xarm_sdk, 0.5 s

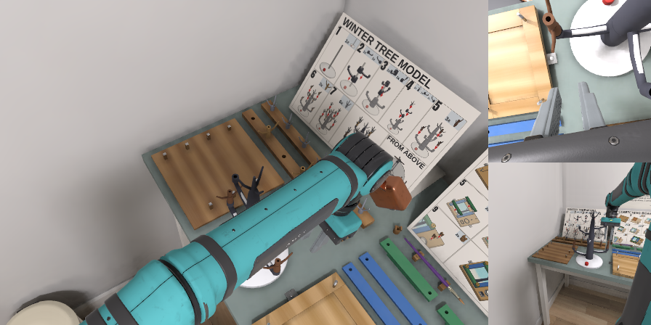R 385 -357 137, -15 25 -96, 85 53 0, 23. Base. Camera 16 -215 925, 58 -1 -81, -2 -100 0
arm.set_servo_cartesian([384.9, -357.1, 136.8, 179.9, -17.2, 121.8])
arm.set_gripper_position(176)
base.move(0.0, 0.0, 0.0)

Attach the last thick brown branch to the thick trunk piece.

arm.set_servo_cartesian([479.8, -451.1, 89.7, 180.1, -4.8, 140.4])
arm.set_gripper_position(180)
